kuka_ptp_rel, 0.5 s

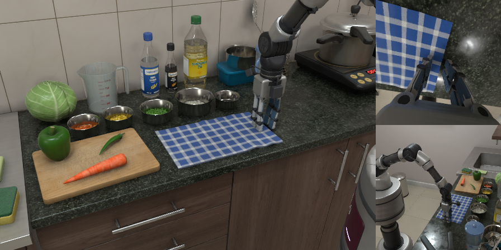R joints 46 58 85 0 37 0, 414 -390 23, 1 0 -100, -72 -69 0, 36. Torso joints 130. Camera 290 625 610, 30 -80 -52, -93 -36 0

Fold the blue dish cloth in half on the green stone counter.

PTP_REL {A1 -0.90, A2 0.36, A3 -0.36, A4 0.20, A5 0.10, A6 0.72}
GRIP(12.5)
